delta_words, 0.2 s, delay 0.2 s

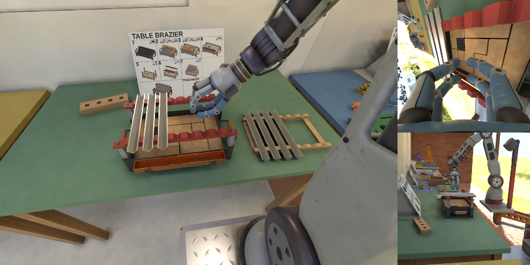R -5 327 383, -72 69 -9, 69 72 7, 11, tips 18 -13 146, 18 13 147, -18 13 147, -18 -13 147. Base. Camera 503, 0 76 65, 100 0 0

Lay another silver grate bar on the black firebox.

R right 95 away 13 cw 1 tipright 1 open 1t500500500i500500500m500500500r500500500 B500500500
